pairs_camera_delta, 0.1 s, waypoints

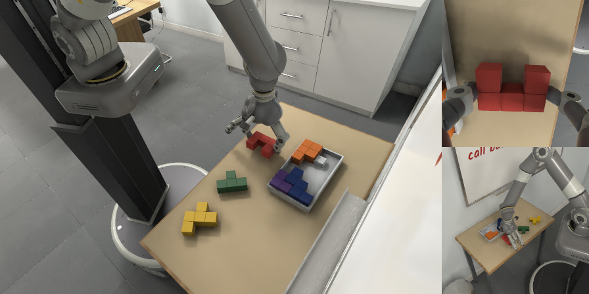R 132 -23 801, 10 65 75, -75 -44 49, 82, tips 0 -58 176, 30 113 166, 0 48 178, -30 108 170. Base. Camera 646, -12 -66 -74

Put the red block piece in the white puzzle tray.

position x=-3 y=-17 z=-19 grip=-15 thumb thumb_x=+0 thumb_y=+27 thumb_z=-3 index index_x=+0 index_y=-10 index_z=+7 middle middle_x=+0 middle_y=-38 middle_z=-9 ring ring_x=+0 ring_y=-2 ring_z=+1 | base forward=+0 left=+0 turn_left=+0.0
